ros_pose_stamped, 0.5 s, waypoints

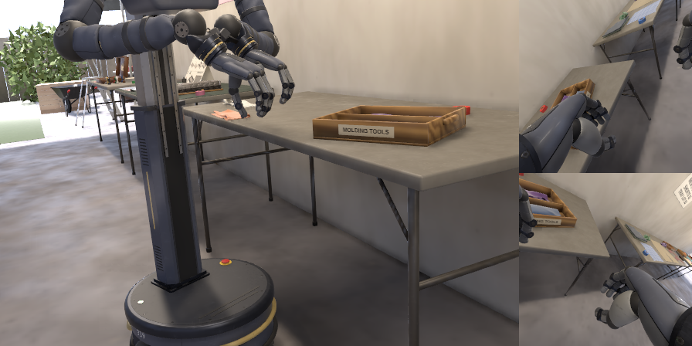R 561 -198 947, 2 9 -100, 86 51 7, 28, tips 15 25 125, 21 69 125, 4 68 126, -13 69 122, -27 71 109. L 459 -23 946, 9 -3 -100, -86 -50 -7, 28, tips 15 -25 124, 21 -68 125, 4 -68 125, -12 -69 122, -27 -71 109. Base. Camera 1355 -952 1086, -70 67 -25, 70 71 -8
right_pose: {position: {x: 0.5613, y: -0.1976, z: 0.9466}, orientation: {x: -0.494, y: -0.868, z: -0.047, w: 0.014}}
right_gripper: {position: 0.0283}
right_thumb: {thumb_x: 0.0146, thumb_y: 0.0254, thumb_z: 0.1247}
right_index: {index_x: 0.0214, index_y: 0.0689, index_z: 0.1254}
right_middle: {middle_x: 0.0042, middle_y: 0.0685, middle_z: 0.1256}
right_ring: {ring_x: -0.0125, ring_y: 0.0687, ring_z: 0.1219}
right_little: {little_x: -0.0274, little_y: 0.0713, little_z: 0.1093}
left_pose: {position: {x: 0.4589, y: -0.0230, z: 0.9458}, orientation: {x: -0.865, y: 0.499, z: -0.046, w: 0.012}}
left_gripper: {position: 0.0284}
left_thumb: {thumb_x: 0.0146, thumb_y: -0.0249, thumb_z: 0.1242}
left_index: {index_x: 0.0211, index_y: -0.0684, index_z: 0.1253}
left_middle: {middle_x: 0.0036, middle_y: -0.0682, middle_z: 0.1252}
left_ring: {ring_x: -0.0124, ring_y: -0.0691, ring_z: 0.1218}
left_little: {little_x: -0.0272, little_y: -0.0709, little_z: 0.1093}
base: {forward: 0.0000, left: 0.0000, turn_left: 0.000}

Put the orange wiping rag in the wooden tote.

right_pose: {position: {x: 0.5603, y: -0.1979, z: 0.9472}, orientation: {x: -0.494, y: -0.868, z: -0.049, w: 0.014}}
right_gripper: {position: 0.0276}
right_thumb: {thumb_x: 0.0147, thumb_y: 0.0257, thumb_z: 0.1247}
right_index: {index_x: 0.0214, index_y: 0.0683, index_z: 0.1253}
right_middle: {middle_x: 0.0042, middle_y: 0.0680, middle_z: 0.1255}
right_ring: {ring_x: -0.0125, ring_y: 0.0682, ring_z: 0.1219}
right_little: {little_x: -0.0274, little_y: 0.0708, little_z: 0.1093}
left_pose: {position: {x: 0.4579, y: -0.0230, z: 0.9464}, orientation: {x: -0.867, y: 0.497, z: -0.045, w: 0.015}}
left_thumb: {thumb_x: 0.0147, thumb_y: -0.0252, thumb_z: 0.1242}
left_index: {index_x: 0.0211, index_y: -0.0677, index_z: 0.1253}
left_middle: {middle_x: 0.0036, middle_y: -0.0680, middle_z: 0.1251}
left_ring: {ring_x: -0.0124, ring_y: -0.0687, ring_z: 0.1217}
left_little: {little_x: -0.0273, little_y: -0.0704, little_z: 0.1093}
base: {forward: -0.1575, left: 0.0002, turn_left: -0.002}
